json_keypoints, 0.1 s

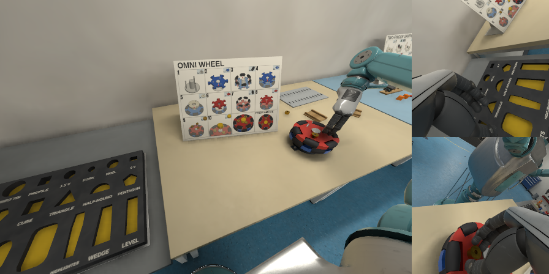R 362 -585 90, -2 3 -100, -41 91 3, 23, tips 15 28 124, 24 66 125, 6 66 125. L 363 361 173, 0 0 -100, -82 58 0, 31, tips 15 -24 125, 24 -70 126, 6 -70 125. Base. Head -23 44. Camera 187 -31 414, 66 -27 -70, -38 -92 0
{"right": {"points": [364.9, -587.8, 210.3, 371.3, -604.3, 89.6, 353.5, -564.8, 91.1], "thumb": [14.9, 27.7, 124.0], "index": [23.7, 66.2, 125.0], "middle": [6.2, 65.8, 124.7]}, "left": {"points": [362.8, 360.6, 292.7, 341.8, 375.5, 172.7, 383.7, 345.9, 172.6], "thumb": [15.0, -23.7, 124.8], "index": [24.3, -69.9, 125.8], "middle": [6.3, -70.1, 125.0]}, "base": [0.0, 0.0, 0.000], "head": [-0.394, 0.773]}

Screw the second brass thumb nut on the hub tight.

{"right": {"points": [364.9, -587.7, 210.2, 369.3, -600.0, 89.7, 355.3, -568.9, 90.8], "thumb": [14.9, 32.1, 124.0], "index": [23.7, 60.4, 125.0], "middle": [6.2, 60.4, 124.7]}, "left": {"points": [362.8, 360.6, 292.6, 341.8, 375.5, 172.7, 383.7, 345.9, 172.6], "thumb": [14.9, -23.8, 124.8], "middle": [6.2, -69.2, 124.9]}, "base": [0.0, 0.1, 0.000], "head": [-0.391, 0.773]}
